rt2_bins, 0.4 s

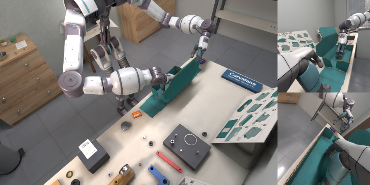R 618 -50 21, 14 1 -99, 3 100 2, 107, tips 17 -6 153, 28 121 155, 6 123 155. L 614 256 85, -16 -48 -86, -66 70 -27, 38, tips 23 -17 147, 23 -96 144, 9 -54 93. Base. Camera 1032 -675 907, -49 41 -77, 73 68 -10

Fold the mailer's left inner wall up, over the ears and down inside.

0 128 128 128 128 128 128 20 128 128 128 128 128 128 128 128 128 132 131 120 149 103 81 196 128 124 123 129 131 125 128 128 128 128 128 128
